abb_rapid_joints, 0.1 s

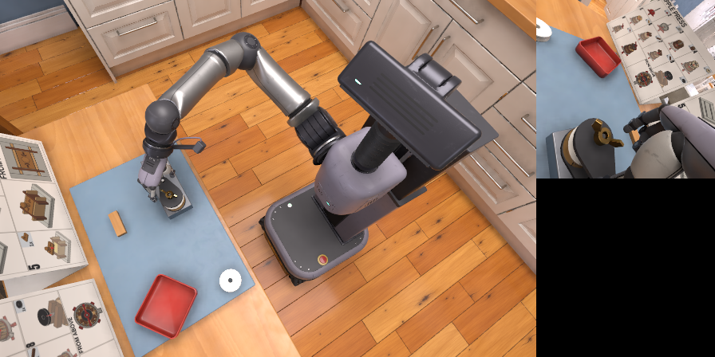R joints 145 61 51 100 -64 -61 -1, 506 -203 917, -1 0 -100, 84 54 0, 42, tips 12 2 104, 13 77 106, 5 37 63, -9 34 55. Torso joints 556. Base. Camera 442 142 1640, -23 -31 -92, -87 49 6
MoveAbsJ [145.4,61.3,50.7,100.2,-63.8,-60.5,-1.4], vmax, fine, tool0;
g_MoveTo 42.2;
Set_thumb [12.4,1.9,104.4];
Set_index [12.7,76.6,105.6];
Set_middle [5.4,36.7,62.6];
Set_ring [-8.5,34.2,54.9];
Set_torso [556.3];
Set_base [0.0,0.0,0.0];

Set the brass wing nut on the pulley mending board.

MoveAbsJ [144.8,60.9,52.2,102.9,-65.6,-59.8,2.5], vmax, fine, tool0;
g_MoveTo 42.7;
Set_thumb [13.2,2.6,104.4];
Set_index [12.7,76.5,105.6];
Set_middle [5.4,36.7,62.7];
Set_ring [-8.5,34.3,54.6];
Set_torso [558.0];
